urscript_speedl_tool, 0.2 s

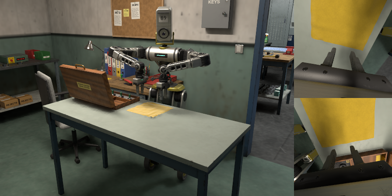R -61 570 1929, 0 100 0, -62 0 -79, 43. L 112 569 1793, 0 100 0, 62 0 79, 43. Base. Camera 680, 0 30 95, 100 1 0

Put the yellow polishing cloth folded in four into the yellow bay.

speedl(in_tool([-0.001, 0.031, 0.122, 0.00, 0.00, 0.00]), a=5) # right
rq_move(155) # right
speedl(in_tool([0.008, -0.032, 0.111, 0.00, 0.00, 0.00]), a=5) # left
rq_move(155) # left
set_base([0.000, 0.000, 0.00])
